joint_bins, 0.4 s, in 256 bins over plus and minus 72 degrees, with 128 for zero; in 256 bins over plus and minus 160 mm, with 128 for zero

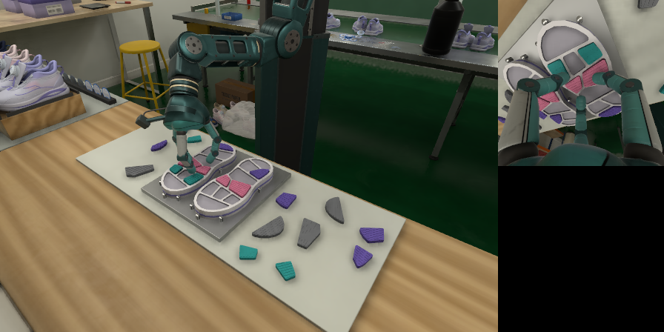R joints 65 15 85 33 -71 137, 328 -362 886, 9 7 -99, -92 39 -6, 43, tips 0 -30 153, 26 15 152, -26 15 153. Torso joints 785. Base. Camera 934 -347 1300, -79 15 -59, 19 98 -1

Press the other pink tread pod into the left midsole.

128 128 132 127 125 130 73 128 129 128 127 127 128 129 127 128 128 128 128 128
